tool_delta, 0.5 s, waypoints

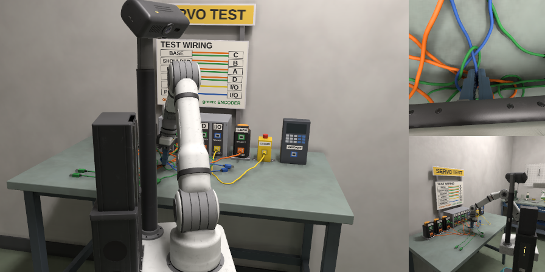R -160 514 1408, -14 99 2, -14 0 -99, 5. Base. Camera 557, 1 27 96, 100 -2 0

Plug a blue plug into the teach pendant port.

R474498489500500500502 B500500500
